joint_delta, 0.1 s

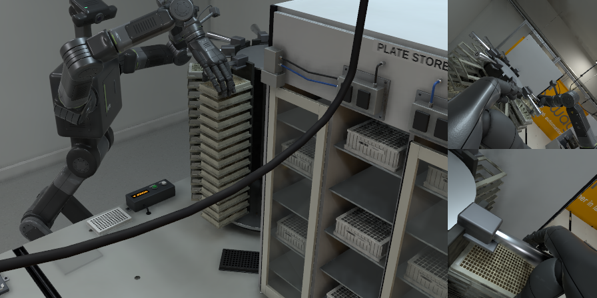R joints -25 141 48 73 -79 87 -115, 513 -359 512, 9 10 -99, 72 -69 0, 96, tips 15 -12 123, 21 106 124, 4 106 125, -13 107 122, -28 104 102. L joints 80 46 -18 125 -89 57 -71, 317 80 613, -15 -99 2, -98 14 -10, 96, tips 15 12 123, 21 -106 124, 4 -106 125, -13 -107 122, -28 -104 102. Torso joints 329. Camera 672 -1754 1069, -9 87 -48, 99 10 0

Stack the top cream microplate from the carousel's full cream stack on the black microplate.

Rt500505501i500495501m500495500r500495500l500496502
